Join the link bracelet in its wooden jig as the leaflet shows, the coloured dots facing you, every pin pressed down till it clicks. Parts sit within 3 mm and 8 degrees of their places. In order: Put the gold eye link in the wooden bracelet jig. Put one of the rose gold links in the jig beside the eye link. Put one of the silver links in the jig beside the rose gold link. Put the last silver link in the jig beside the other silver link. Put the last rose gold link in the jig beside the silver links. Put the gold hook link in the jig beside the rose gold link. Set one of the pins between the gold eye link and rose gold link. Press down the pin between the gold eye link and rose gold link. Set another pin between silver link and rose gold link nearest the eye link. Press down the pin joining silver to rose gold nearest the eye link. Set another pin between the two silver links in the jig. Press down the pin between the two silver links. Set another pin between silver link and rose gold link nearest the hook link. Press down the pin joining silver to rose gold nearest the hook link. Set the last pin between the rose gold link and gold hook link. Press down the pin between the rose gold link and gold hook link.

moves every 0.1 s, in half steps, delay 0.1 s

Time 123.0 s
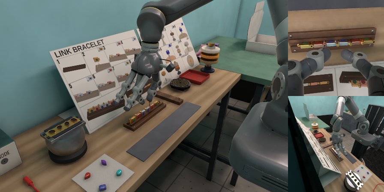C528 R501599426493599493432490427017t500479676i530625657m500519678r470620661e597493437

R500522500r500505496
R500522500t500498501
R500522498t500497501r500501499
Rt500496502r500501499
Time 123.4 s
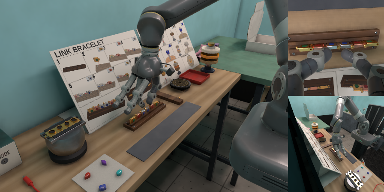C528 R501603427493599493432490427015t500481675i530625657m500519678r470624658e596495438

hold
Rt500494503
hold
R500508498t500493503
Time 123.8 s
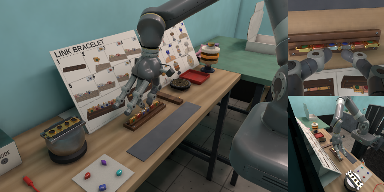C528 R501603427493600494432491427015t500481674i530625657m500519678r470623658e596495438

R500498498
R500484500t500493503
R500470500
R509472507t500501500
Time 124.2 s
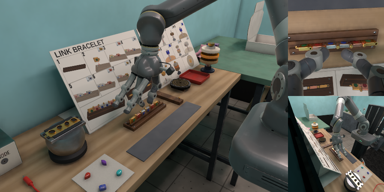C528 R501600426493599493432490427021t500475677i530625657m500519678r470623658e596494437

R526488517t500503499
R547502532498496500500t500504499e548506500
R567508546500494500500e564510499
R578512553500494500500
